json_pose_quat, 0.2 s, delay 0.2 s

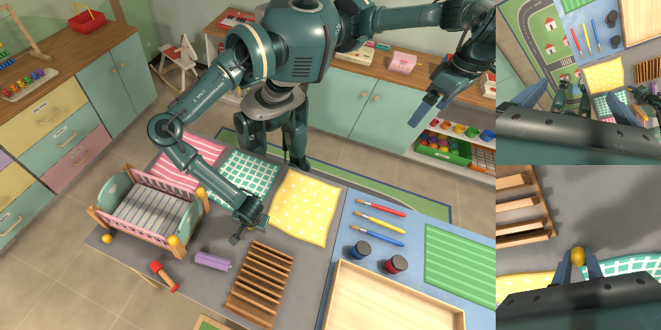R 351 -380 14, -13 16 -98, -81 -59 1, 26. L 478 45 429, 0 0 -100, 0 -100 0, 110. Base. Camera 620 -605 846, -48 35 -81, 55 84 4
{"right": {"position": [0.351, -0.380, 0.014], "rotation": [0.042, -0.887, 0.450, 0.095], "gripper": 0.026}, "left": {"position": [0.478, 0.045, 0.429], "rotation": [0.000, 1.000, 0.000, 0.000], "gripper": 0.110}, "base": [0.000, 0.000, 0.000]}

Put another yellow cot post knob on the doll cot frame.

{"right": {"position": [0.348, -0.382, 0.045], "gripper": 0.000}}
